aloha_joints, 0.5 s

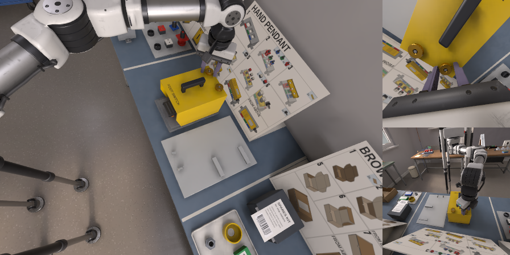R joints -40 94 89 56 87 93 114, 893 144 149, 1 0 -100, -77 63 0, 35. Torso joints 641. Base. Camera 586 -208 652, 28 32 -91, 90 -41 14
[-0.704, 1.649, 1.556, 0.970, 1.516, 1.622, 1.990, 0.32, 0.641, 0.000, 0.000, 0.000]

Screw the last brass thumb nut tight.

[-0.754, 1.705, 1.522, 1.063, 1.504, 1.621, 1.837, 0.32, 0.641, 0.000, 0.000, 0.000]
